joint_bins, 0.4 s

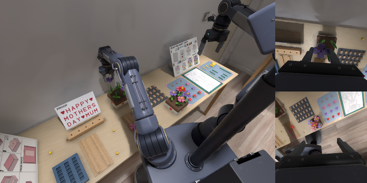R joints -36 7 -26 76 -17 101 8, 401 -252 522, 0 0 -100, 0 -100 0, 110. L joints -5 59 -31 46 7 74 9, 645 297 227, 0 0 -100, 36 -93 0, 52. Torso joints 594. Base. Camera -150 361 924, 65 -24 -73, -30 -95 4

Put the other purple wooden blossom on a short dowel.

128 128 128 128 128 128 128 255 128 129 128 133 128 122 128 107 128 128 128 128
